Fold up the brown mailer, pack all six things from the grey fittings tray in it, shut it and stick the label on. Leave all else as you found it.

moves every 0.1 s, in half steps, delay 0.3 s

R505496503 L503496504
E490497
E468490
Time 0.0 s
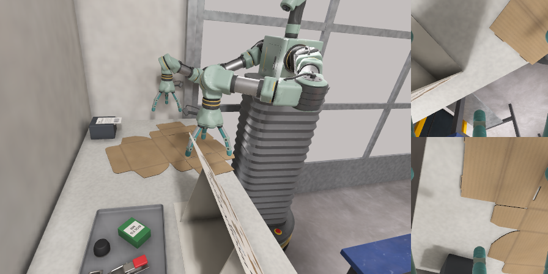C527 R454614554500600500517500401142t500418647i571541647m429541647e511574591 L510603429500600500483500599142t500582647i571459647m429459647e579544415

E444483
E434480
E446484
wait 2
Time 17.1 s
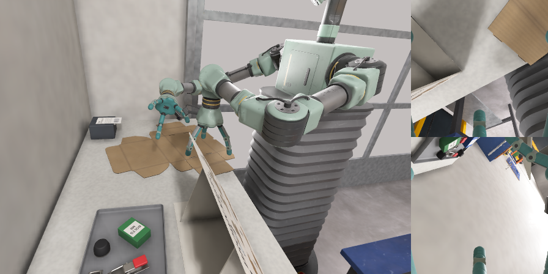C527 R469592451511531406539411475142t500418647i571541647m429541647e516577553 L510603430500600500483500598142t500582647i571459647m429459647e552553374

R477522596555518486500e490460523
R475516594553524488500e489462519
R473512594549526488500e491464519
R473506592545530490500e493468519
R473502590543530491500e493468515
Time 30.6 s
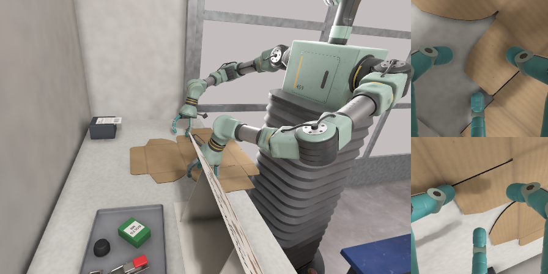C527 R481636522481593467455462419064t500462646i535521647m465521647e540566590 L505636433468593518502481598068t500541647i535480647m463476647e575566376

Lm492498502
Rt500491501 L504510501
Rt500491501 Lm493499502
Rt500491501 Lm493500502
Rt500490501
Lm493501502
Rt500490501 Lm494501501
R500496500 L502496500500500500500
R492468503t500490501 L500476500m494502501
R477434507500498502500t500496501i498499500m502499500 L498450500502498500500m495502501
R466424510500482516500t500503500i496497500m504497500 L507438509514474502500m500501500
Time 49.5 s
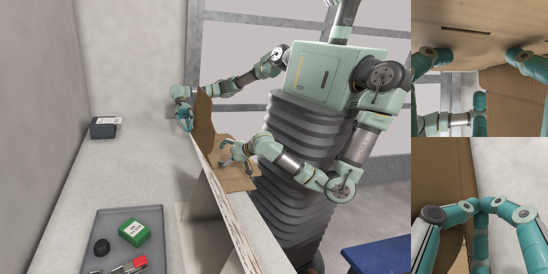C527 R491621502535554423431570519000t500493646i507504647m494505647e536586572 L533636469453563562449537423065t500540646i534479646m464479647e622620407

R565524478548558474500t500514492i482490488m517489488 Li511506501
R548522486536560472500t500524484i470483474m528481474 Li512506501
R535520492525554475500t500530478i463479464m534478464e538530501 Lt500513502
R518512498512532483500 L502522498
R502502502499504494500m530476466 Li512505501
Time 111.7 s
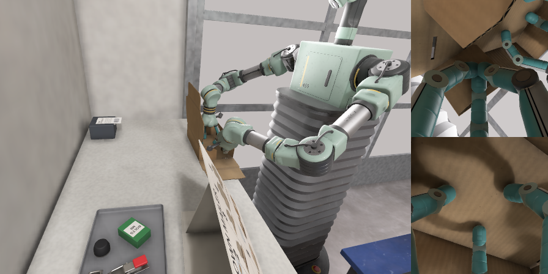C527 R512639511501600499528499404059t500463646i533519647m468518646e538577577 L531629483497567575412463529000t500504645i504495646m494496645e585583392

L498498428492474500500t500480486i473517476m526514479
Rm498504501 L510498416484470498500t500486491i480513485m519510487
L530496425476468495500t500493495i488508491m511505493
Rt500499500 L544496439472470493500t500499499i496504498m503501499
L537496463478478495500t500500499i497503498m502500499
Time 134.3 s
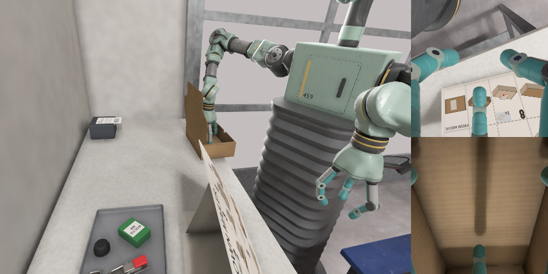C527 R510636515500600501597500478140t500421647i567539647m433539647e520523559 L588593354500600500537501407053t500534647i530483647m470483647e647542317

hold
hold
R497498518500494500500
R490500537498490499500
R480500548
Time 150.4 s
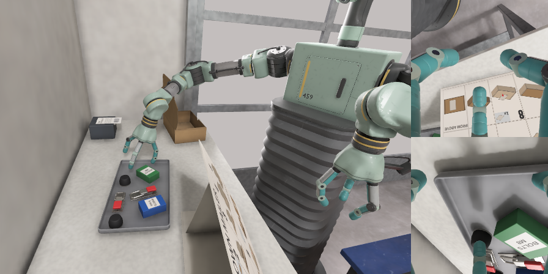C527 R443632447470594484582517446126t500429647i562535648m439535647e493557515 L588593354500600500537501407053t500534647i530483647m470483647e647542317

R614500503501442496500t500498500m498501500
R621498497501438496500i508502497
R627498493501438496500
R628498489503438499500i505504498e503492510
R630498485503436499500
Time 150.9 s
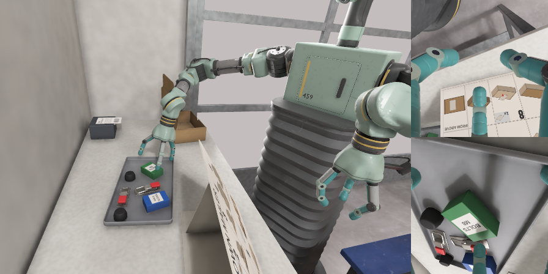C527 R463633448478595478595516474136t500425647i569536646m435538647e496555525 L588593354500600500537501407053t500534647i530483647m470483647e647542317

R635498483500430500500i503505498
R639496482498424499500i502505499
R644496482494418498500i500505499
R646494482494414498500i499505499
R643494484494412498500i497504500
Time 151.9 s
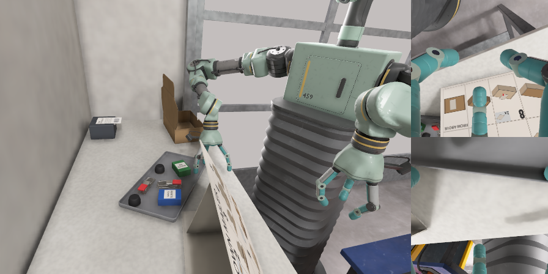C527 R518632441509594468568517571139t500424647i571539645m435538647e497556526 L588593354500600500537500407053t500534647i530483647m470483647e647542317

R542496497499474497500i493500502
Ri493499502
Ri493498502
Ri493498502
Ri493498502
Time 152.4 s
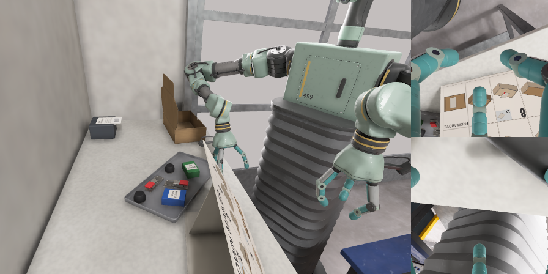C527 R533632439521593471540518590138t500424647i568541645m435538647e494558519 L588593354500600500537500407053t500534647i530483647m470483647e647542317

Ri493497502
E494500
Ri494497502 E473500
E441500
Ri495497502 E411500
E395500
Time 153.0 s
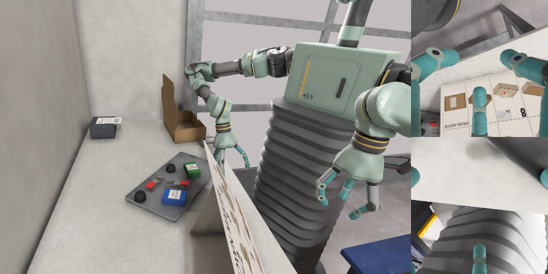C527 R534632439522593472540518590136t500424647i565539646m435538647e494558518 L588593354500600500537500407053t500534647i530483647m470483647e647542317

E401500
E427500
Ri496497501
hold
hold
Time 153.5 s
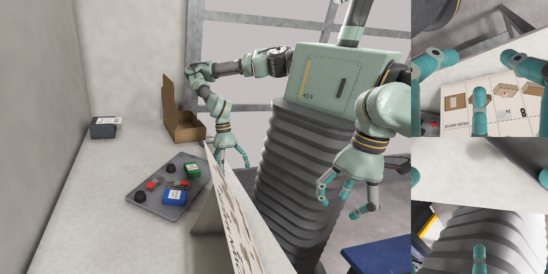C527 R534632439522593472540518590135t500424647i565539647m435538647e494558518 L588593354500600500537500407053t500534647i530483647m470483647e647542317

Ri497498501
hold
Ri497498501
hold
R502490500i497498501
R500476498
R498456498t500509500i499500500m508496500
R496440501t500512500i500501500m510494500
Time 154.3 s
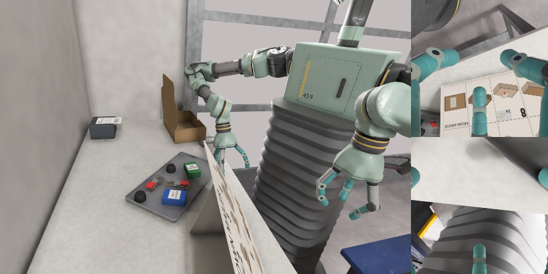C527 R534632439522593472540518590135t500424647i565538647m435538647e494558518 L588593354500600500537500407053t500534647i530483647m470483647e647542317

R478432492500500502500m510494500
R446432474505502503500t500506499m509494499
R415444452509506506500t500504500m510494500
R391458436512510508500t500504500m510494500e475464438
R379472426514510509500t500505500m511494500
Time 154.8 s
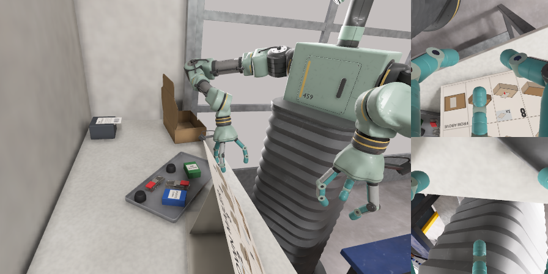C527 R532624439522593472540518590121t500435647i565538647m443533647e493554519 L588593354500600500537501407053t500534647i530483647m470483647e647542317

R370480422516512509500t500506500m510494500
R368486422516512511500t500506500m510494500
R366490421516512511500t500505500m510494500
R366494421515512511500t500505500m509495500
R366498421515512511500t500505500m505498500
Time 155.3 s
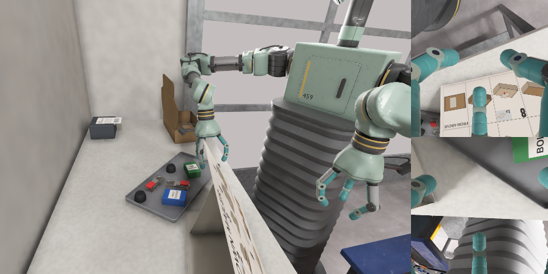C527 R511616427516596478544513589105t500442647i565538647m458524647e489547508 L588593354500600500537500407053t500534647i530483647m470483647e647542317

R369502424515512511500t500505500m503498500
R373506426517512513500t500505500
R382510432517512513500t500505500
R394514438517510513500t500511500m501500500
R412518450513510512500t500512500
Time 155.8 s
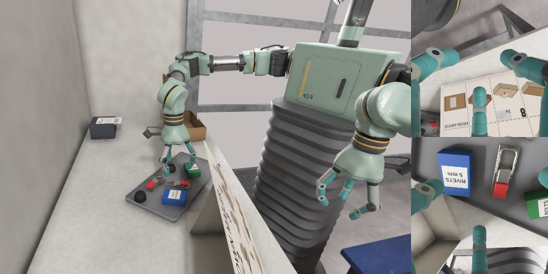C527 R482616411508599488551506586092t500450647i565538647m468518647e486544487 L588593354500600500537500407053t500534647i530483647m470483647e647542317

R433524460508506509500t500503499i494496501m506497498
R456522476506504507500t500512496i476485502m519489493
Rt500503500i495496500m499500501
R491506498t500502501i494496499m494503502
R498500502i496498498
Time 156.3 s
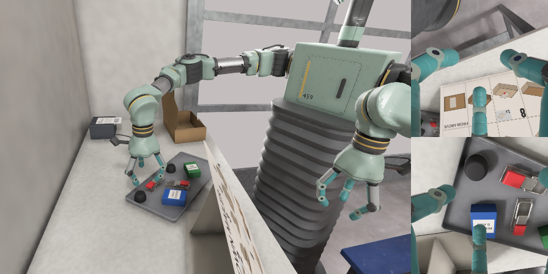C527 R461619399502600499557500582082t500462647i564538647m470517646e490544463 L588593354500600500537501407053t500534647i530483647m470483647e647542317

hold
Ri492496499
Ri490495500
Ri490494500
Ri490494500
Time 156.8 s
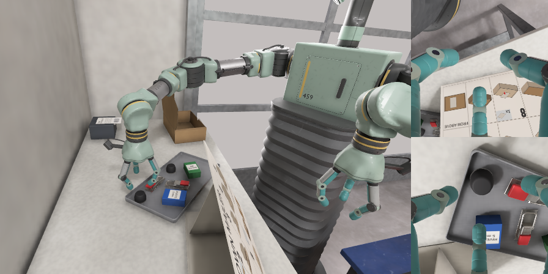C527 R458621398500600500557500582068t500465647i549528647m470517647e491545458 L588593354500600500537501407053t500534647i530483647m470483647e647542317

Ri490494500
R503500504500516500500t500504500i489494500m503498500
R501508506500550500500t500506499i495497499m507496499
R501514506500582500500t500511497i491495497m513493496
R502520508498604500500t500501500i499499500m501500500
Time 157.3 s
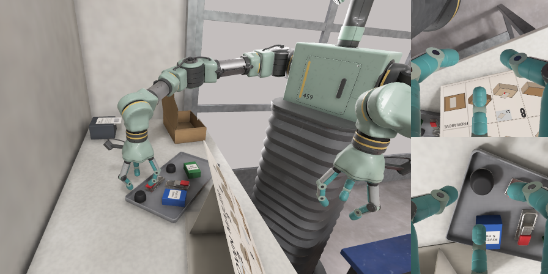C527 R458621398500600500557500582058t500465647i536520647m470517647e491545458 L588593354500600500537501407053t500534647i530483647m470483647e647542317

R502522508498612500500i498499501
R502522508500614500500
R501526506500598500500
R501536506500564500500
R503544504
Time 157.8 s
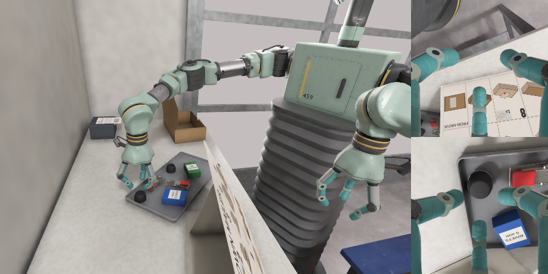C527 R457625398500600500591500542044t500471646i528516646m476514646e492548459 L588593354500600500537501407053t500534647i530483647m470483647e647542317

R503544504
R503536504t500508500i493496500m506496500
Rt500512500i489494500m510494500
Rt500512500i489494500m510494500
Rt500502499i497498499m503499499
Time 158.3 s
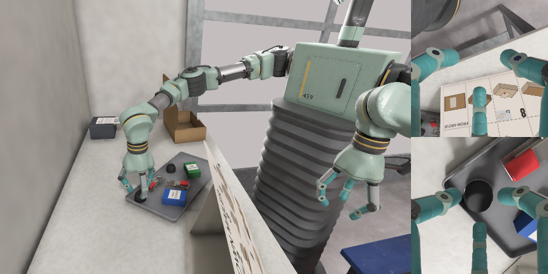C527 R457632399500600500600500500046t500469647i527516647m473516646e493554457 L588593354500600500537501407053t500534647i530483647m470483647e647542317

Rt500504497i494496496m506496496
Rt500509495i488493493m512492493
R502498502t500512495i485492492m515491492
Rt500509496i489494494m512493494
R502492502t500507497i492495496m509495496
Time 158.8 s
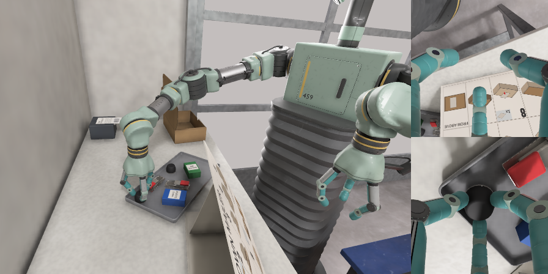C527 R457635399500600500600500500029t500478646i519511647m480512646e494556457 L588593354500600500537501407053t500534647i530483647m470483647e647542317

R503480504
R503464504
R503446504m509494496
R503432504
R503422504
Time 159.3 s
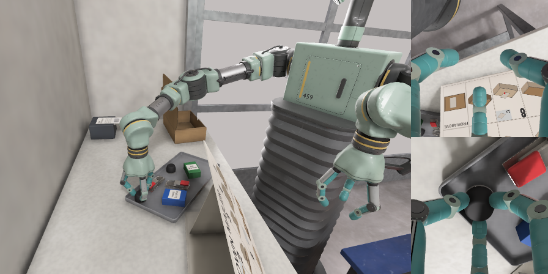C527 R457635399500600500600500500027t500479646i518510646m481511646e494555457 L588593354500600500537501407053t500534647i530483647m470483647e647542317

R503430504
R503452504
hold
hold
R502496502
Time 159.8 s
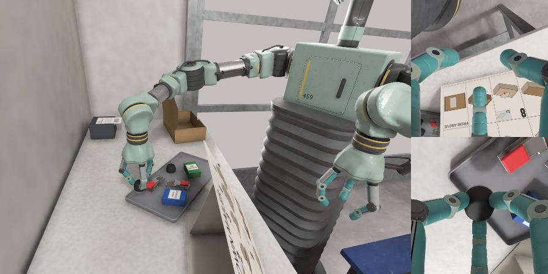C527 R457622399500600500600500500027t500479646i518510646m481511646e491548460 L588593354500600500537501407053t500534647i530483647m470483647e647542317

hold
R505494505
R520480529500502500500
R541466561500504500500
R560458594500510500500
R574464614500514500500i491496496m509493496
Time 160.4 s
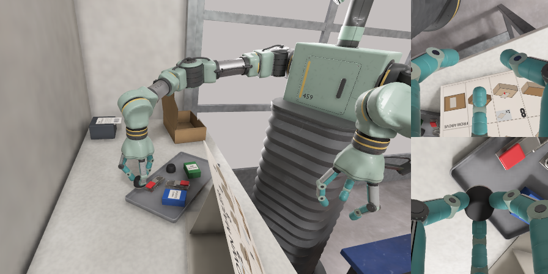C527 R457620399500600500600500500027t500479646i518510646m481511646e491546461 L588593354500600500537501407053t500534647i530483647m470483647e647542317

R581472627500518498500t500509496i490495495m511492494
R581480631500520498500t500510495i488494494m513491493
R582484634500522498500t500511495i487493494m514491493
R583488636502522498500
R581490641502520498500
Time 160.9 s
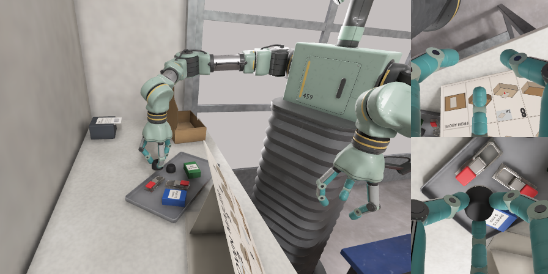C527 R470613418499600500600501492027t500479646i518511645m480511646e486542484 L588593354500600500537501407053t500534647i530483647m470483647e647542317

R578490643502520498500i488492494
R574490646500520500500
R569492649500522500500
R561494653500522500500
R554494654502520498500t500508497i491495496m511493495
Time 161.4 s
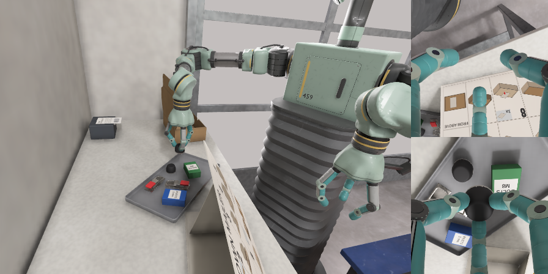C527 R486611446500600500597500477027t500479645i518510645m480511646e489541513 L588593354500600500537501407053t500534647i530483647m470483647e647542317

R541494655502520498500t500507498i493496497m509494496
R529494655502520498500
R511494655500520500500t500507497
R494494654500520500500
R477494648500520500500e605470587
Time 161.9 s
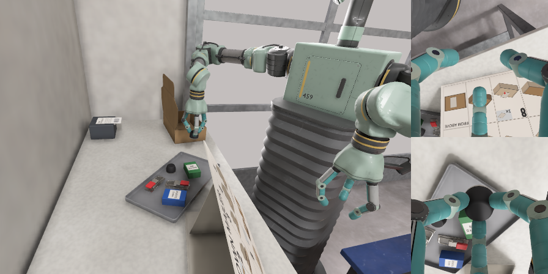C527 R497611477500600500593500463027t500478646i518510646m480511646e504538543 L588593354500600500537501407053t500534647i530483647m470483647e647542317

R461496640502522500500e591478567
R446498629502522500500
R436498619502520500500
R430500608500518500500
R430502598500516500500
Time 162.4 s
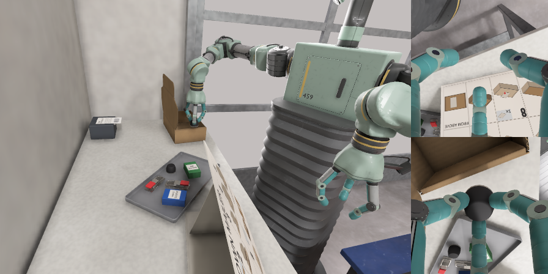C527 R494610507500600500587500450027t500478646i518510646m480511646e527531565 L588593354500600500537500407053t500534647i530483647m470483647e647542317

R434508587500512502500
R440516575502508502500e491506496
R458532553e484516493
R477548529e479516488
R492564512t500509496i492494496m511493495e477516488
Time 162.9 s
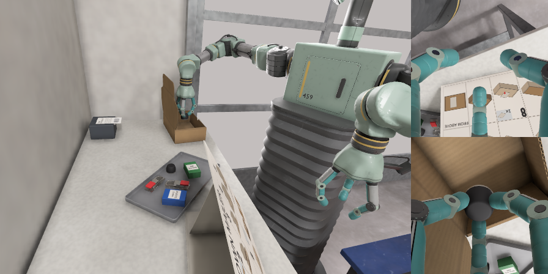C527 R480612529501600499580499440027t500478646i518510646m480511646e533528569 L587593354500600500537500407053t500534647i530483647m470483647e647542317

R501574504i491493495m512493494
R502576500t500510496i490493495m512492494
R502574500t500511495i488493494m514491493
R504564499
R504548499t500510496i489493495m512492494
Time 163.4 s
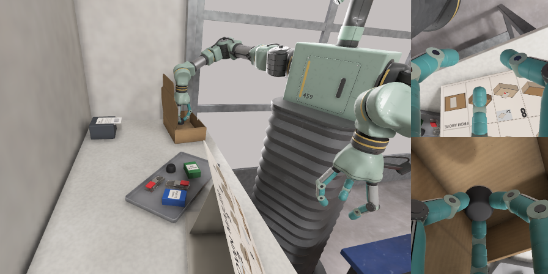C527 R476623534501600500580500439027t500479646i518510646m481511646e530531567 L588593354500600500537500407053t500534647i530483647m470483647e647542317

R504528499498500502500t500504499i495497498m506496498
Rt500499500i501500500m499500500
Rt500498500i502501500m498501500
Rt500497500i503501500m498502500
Rt500497500i503502500m497502500
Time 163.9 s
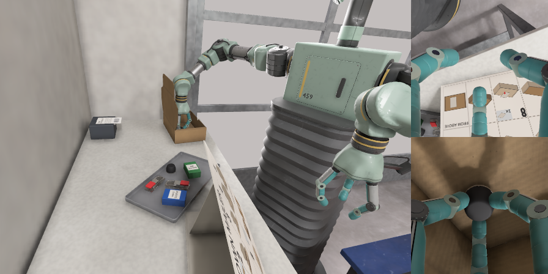C527 R476635534500600500580500439028t500478646i518510646m480511646e524534563 L587593354500600500537500407053t500534647i530483647m470483647e647542317

hold
Rt500497500i503502500
Ri503502500m499501500
Rm499501500
Rt500499500
Ri501501501
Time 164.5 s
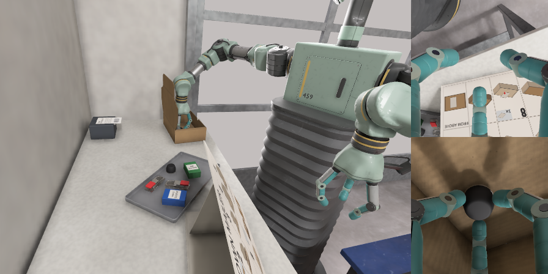C527 R476635534500600500580500439037t500474646i522512646m476513646e524534563 L588593354500600500537500407053t500534647i530483647m470483647e647542317

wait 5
R504496497
hold
hold
hold
R502468500
R502440500
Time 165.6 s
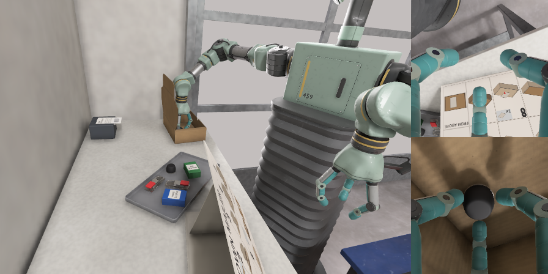C527 R476635534500600500580500439041t500472646i525514647m476514646e524534563 L588593354500600500537500407053t500534647i530483647m470483647e647542317

R502416502
R507410496t500495501i504502500m496503501
R529420470500508500500t500493501i505503500m494503501e526492517
R552436434500516498500t500494500m495503500
R570458404500526498500
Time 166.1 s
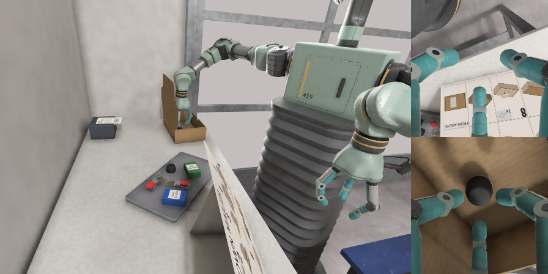C527 R476626533499600500580500439041t500472646i525514647m475514646e527532565 L587593354500600500537500407053t500534647i530483647m470483647e647542317

R577476385500534500500
R574490371500540500500
R568496360500542500500
R552498351500542498500
R534498344500542498500
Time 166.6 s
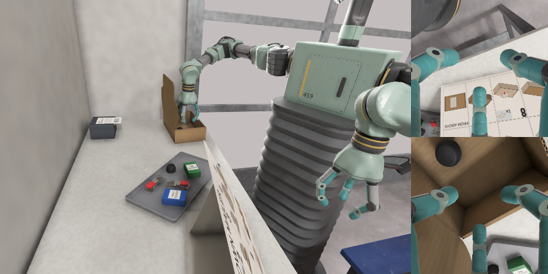C527 R486616518500600500570500428054t500465646i530517647m470517646e531531567 L588593354500600500537500407053t500534647i530483647m470483647e647542317

R509498341500544500500
R490498341500544500500
R475498344498544500500
R463500348498544500500
R457502358498542500500e422516367
